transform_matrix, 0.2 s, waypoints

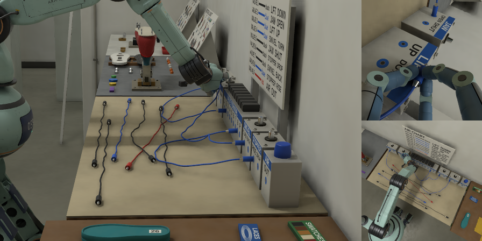R 667 266 895, 41 84 -35, 30 25 92, 8, tips 0 -14 147, 10 4 144, -5 10 143. Base. Camera 401 -1763 1344, 7 96 -28, 100 -6 2
matrix: -0.861 0.296 0.413 0.667 0.486 0.245 0.839 0.266 0.147 0.923 -0.355 0.895; gripper: 0.008; thumb: 0.000 -0.014 0.147; index: 0.010 0.004 0.144; middle: -0.005 0.010 0.143
base: 0.000 0.000 0.000

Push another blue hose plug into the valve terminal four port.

matrix: -0.859 0.298 0.417 0.668 0.491 0.246 0.835 0.267 0.146 0.922 -0.358 0.897; gripper: 0.000; thumb: 0.000 -0.009 0.144; index: 0.005 0.003 0.143; middle: -0.006 0.003 0.143
